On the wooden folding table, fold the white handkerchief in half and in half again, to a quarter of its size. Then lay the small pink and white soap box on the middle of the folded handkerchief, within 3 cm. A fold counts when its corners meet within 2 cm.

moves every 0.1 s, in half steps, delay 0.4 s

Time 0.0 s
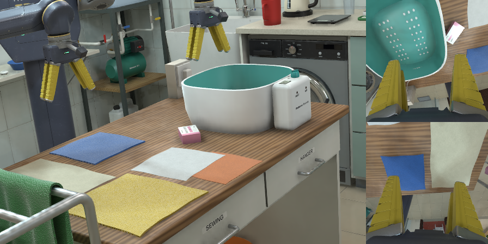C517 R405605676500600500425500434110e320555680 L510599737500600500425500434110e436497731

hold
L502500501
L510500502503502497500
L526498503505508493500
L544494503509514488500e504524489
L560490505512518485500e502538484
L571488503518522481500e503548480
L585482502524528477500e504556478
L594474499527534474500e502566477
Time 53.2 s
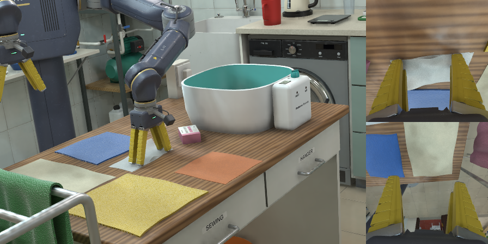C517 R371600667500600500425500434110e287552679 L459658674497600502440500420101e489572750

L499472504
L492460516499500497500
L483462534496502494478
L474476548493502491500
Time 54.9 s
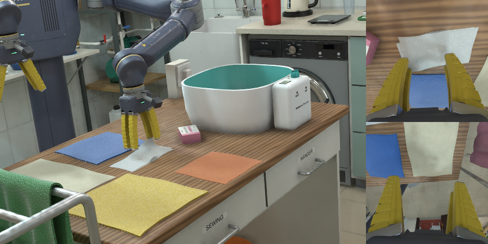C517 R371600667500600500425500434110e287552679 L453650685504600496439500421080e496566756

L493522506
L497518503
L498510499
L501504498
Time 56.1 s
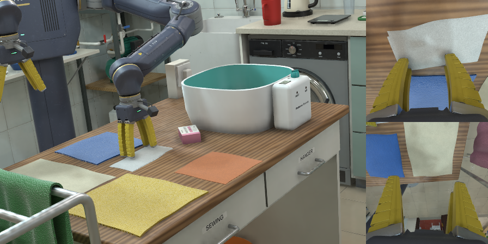C517 R371600667500600500425500434110e287552679 L449655688504600497439500421080e496568756

L511500464
L505502487
hold
hold
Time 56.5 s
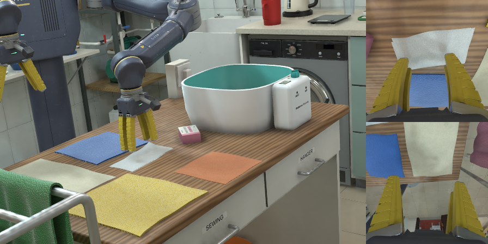C517 R371600667500600500425500434110e287552679 L452650680501600499442500419080e492566751

L499518502500498500506
L498534506501498503500
L498538506
L499530504
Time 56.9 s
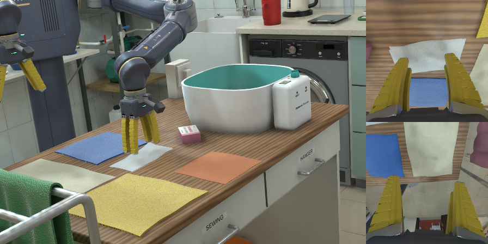C517 R371600667500600500425500434110e287552679 L453650676500600500442500419080e491567750

L497518501
hold
hold
L500502500500500500490
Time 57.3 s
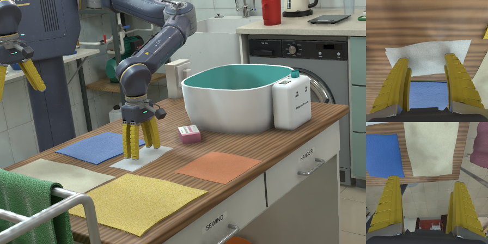C517 R371600667500600500425500434110e287552679 L453656677499600501443500418086e490571751

L500502500500500500490
L500502500500500500490
hold
L500504500500500500490
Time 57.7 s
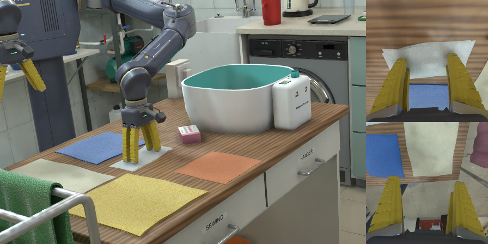C517 R371600667500600500425500434110e287552679 L453657677499600501443500418086e490571750

L500504500500500500490
L499504502500500500490
L501506503502500501490
L501506503502500501490
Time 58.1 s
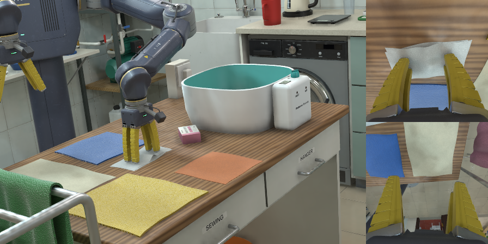C517 R371600667500600500425500434110e287552679 L453657677499600500443500418074e490571750

L500506500500500500490
L499506502500500500490
L501506503499500502490
L501506503501500503490
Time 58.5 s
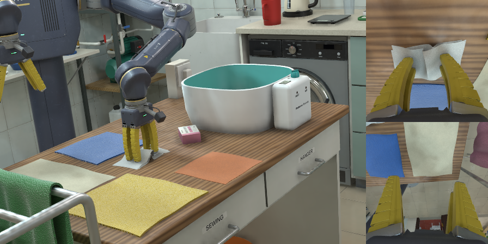C517 R371600667500600500425500434110e287552679 L453657677499600501443500418057e489571750

L499504502502500501490
L498504499500500500490
L500504500500500500490
hold
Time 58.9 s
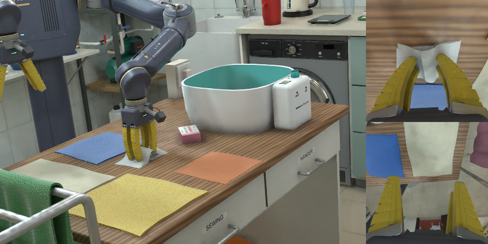C517 R371600667500600500425500434110e287552679 L453657677499600500443500418039e490571751

L500504500500500500497
hold
L501502503
hold
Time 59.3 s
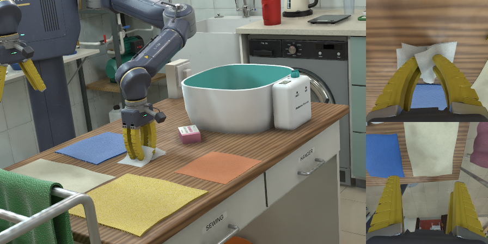C517 R371600667500600500425500434110e287552679 L453657677499600501443500418026e490571750

hold
hold
L500492500
L500484500501500498500
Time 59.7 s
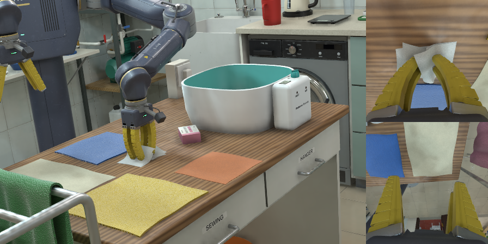C517 R371600667500600500425500434110e287552679 L453657677499600500443500418024e490571750

L500484500
hold
hold
hold
hold
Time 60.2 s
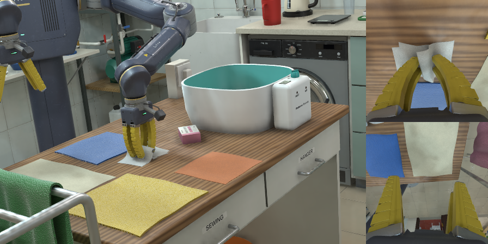C517 R371600667500600500425500434110e287552679 L453655677500600500443500418024e490570750

L500486500
L500476500498500499540
L501480498498500499540
L500494500500500500540
L500500500502500501540
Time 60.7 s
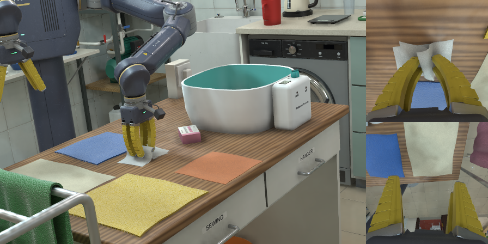C517 R371600667500600500425500434110e287552679 L453654677500600501443500418024e490569750

L500500500500500500540
L500500500500500500529
hold
hold
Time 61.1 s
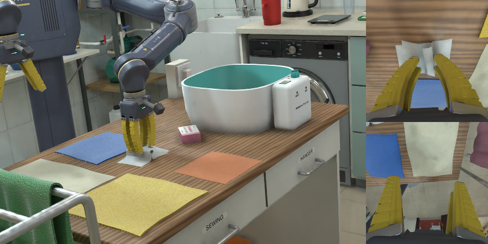C517 R371600667500600500425500434110e287552679 L453651677500600500443500418046e491568750

hold
hold
L499500502
L498496510497500497500
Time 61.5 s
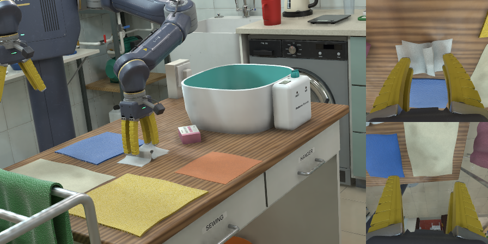C517 R371600667500600500425500434110e287552679 L453651677500600500443500418076e491568750

L497494520496500494500
L495496524494500493500
L494498521494500493500
L497500514
hold
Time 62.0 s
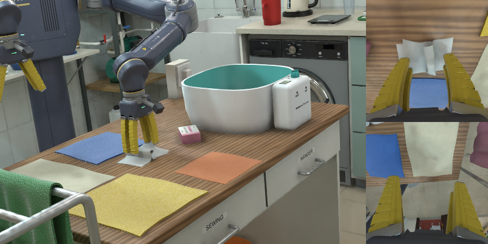C517 R371600667500600500425500434110e287552679 L452651679502600498443500418076e492567752

hold
hold
L492504504
L486508510
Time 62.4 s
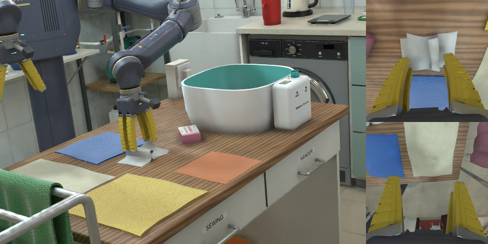C517 R371600667500600500425500434110e287552679 L452651682505600495443499418076e494566753

L485516511
L488520508
L489522507
L492518505
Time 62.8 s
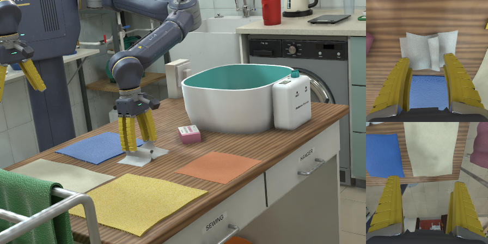C517 R371600667500600500425500434110e287552679 L450651683505600496443500418076e494566753

L494516504
L497512501
L500506500
hold
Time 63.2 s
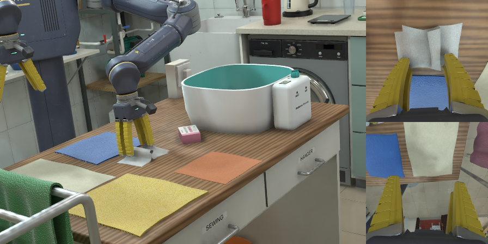C517 R371600667500600500425500434110e287552679 L448656685505600496443500418076e493569753

L502502501501500498497
L500502500501500498508
hold
hold
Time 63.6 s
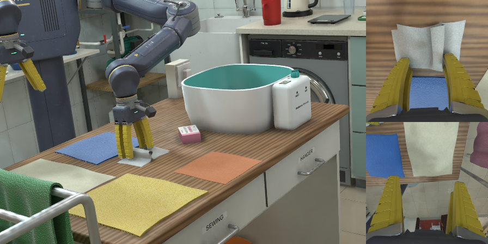C517 R371600667500600500425500434110e287552679 L448657685505600496443499418076e493570753

hold
L502502501500500500510
hold
L500500500500500500490
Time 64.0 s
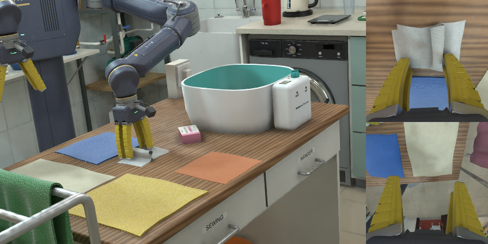C517 R371600667500600500425500434110e287552679 L448657685506600496443500418075e493570753

L498500499501500498490
hold
hold
hold
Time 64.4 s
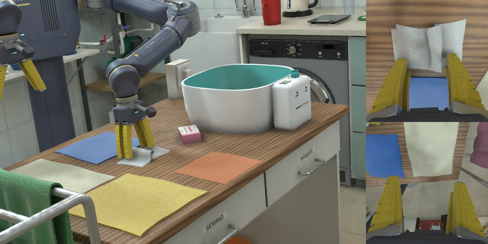C517 R371600667500600500425500434110e287552679 L448657685505600496443499418085e493570753

L502502501502500501500
L502502501502500501497
hold
L500502500500500500496
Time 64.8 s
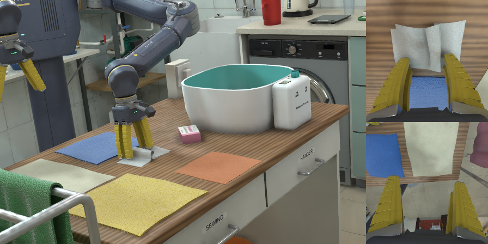C517 R371600667500600500425500434110e287552679 L447657685506600496443500418076e493570753

hold
hold
L503494499
L503488497501500498490
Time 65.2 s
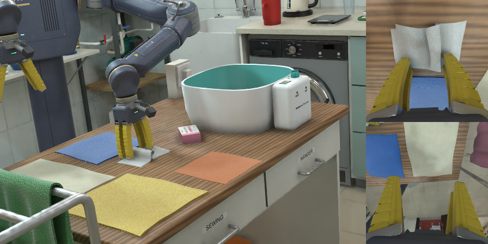C517 R371600667500600500425500434110e287552679 L448657685505600496443500418073e493570753

L501490496501500498489
hold
hold
hold
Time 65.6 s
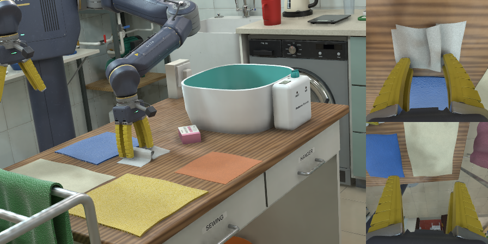C517 R371600667500600500425500434110e287552679 L448656685506600496443500418066e493569753

L503506499
L503512499
L503512499
hold
L502504501500500500497
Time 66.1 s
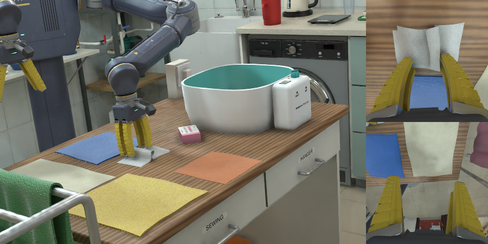C517 R371600667500600500425500434110e287552679 L448656685506600496443500418062e493569753

L500504500500500500490
L500504500500500500490
L500504500500500500490
L502504501500500500490
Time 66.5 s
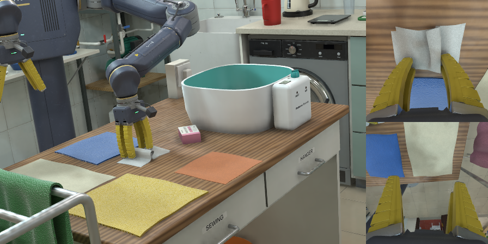C517 R371600667500600500425500434110e287552679 L448657684506600496443500418062e493570753

L502504501501500498490
L502504501501500498490
L502504501500500500490
L502502501500500500490
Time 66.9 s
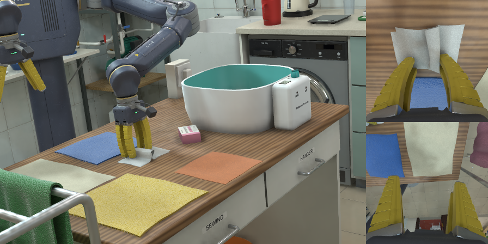C517 R371600667500600500425500434110e287552679 L448657684505600496443500418054e493570753

L502502501500500500490
hold
hold
hold
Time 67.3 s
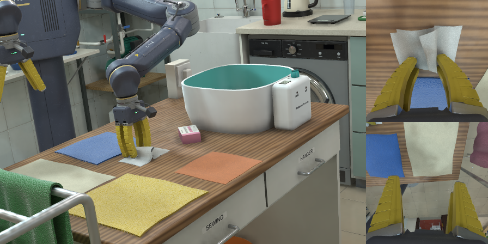C517 R371600667500600500425500434110e287552679 L448657684505600496443500418040e493570753

L503502499499500497518
L503502497499500497536
L502502494
L501502492500500500540
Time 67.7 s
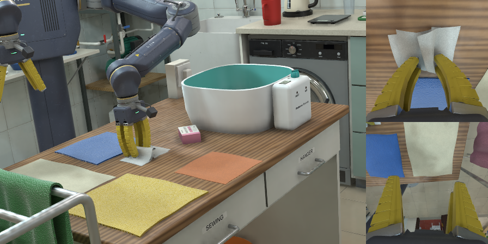C517 R371600667500600500425500434110e287552679 L448657684505600496443500418034e493570753

L501502492500500500540
L499502491500500500540
L499504491500500500540
L499504491500500500540
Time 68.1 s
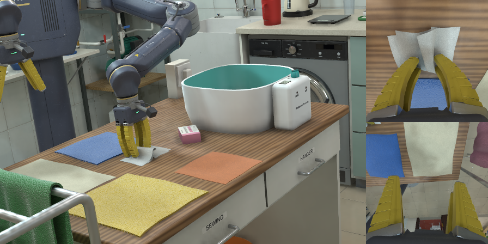C517 R371600667500600500425500434110e287552679 L449657684506600496443500418033e492570752

L498506493500500500534
L496506494
L497506497
L499504497
